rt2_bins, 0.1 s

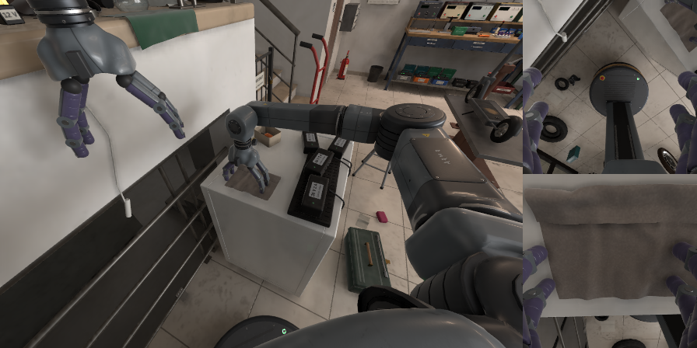R 644 -151 866, 0 0 -100, -71 -70 0, 142, tips 22 -81 176, 22 81 176, -22 81 176, -22 -81 176. L 525 104 1216, 0 0 -100, 0 -100 0, 151, tips 22 88 176, 22 -88 176, -22 -88 176, -22 88 176. Head -20 45. Camera 126 -28 1430, 66 -24 -71, -34 -94 0

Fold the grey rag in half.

0 128 128 134 128 128 128 17 128 128 128 128 128 128 128 128 128 128 128 128 128 128 128 128 128 128 0 128 128 128 128 128 128 128 128 128 128 128 128 128 128
